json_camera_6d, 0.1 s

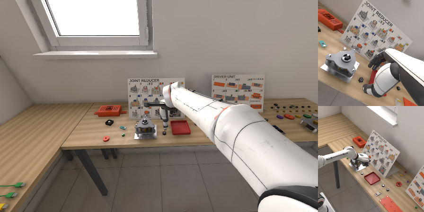R 33 94 715, -1 82 57, -3 -57 82, 68, tips 21 22 176, 34 111 178, 9 112 178, -14 57 94, -30 55 84. Base. Camera 586, 0 -83 -56
{"arm": {"position": [0.033, 0.094, 0.715], "rotation": [-0.999, 0.012, -0.033, -0.034, -0.565, 0.824], "gripper": 0.068, "thumb": [0.021, 0.022, 0.176], "index": [0.034, 0.111, 0.178], "middle": [0.009, 0.112, 0.178], "ring": [-0.014, 0.057, 0.094], "little": [-0.030, 0.055, 0.084]}, "base": [0.000, 0.000, 0.000]}

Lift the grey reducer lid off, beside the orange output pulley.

{"arm": {"position": [0.008, 0.064, 0.700], "rotation": [-0.999, 0.015, -0.034, -0.036, -0.560, 0.828], "gripper": 0.099, "thumb": [0.021, 0.004, 0.176], "index": [0.034, 0.129, 0.178], "middle": [0.009, 0.129, 0.178], "ring": [-0.014, 0.057, 0.093], "little": [-0.030, 0.056, 0.085]}, "base": [0.000, 0.000, 0.000]}
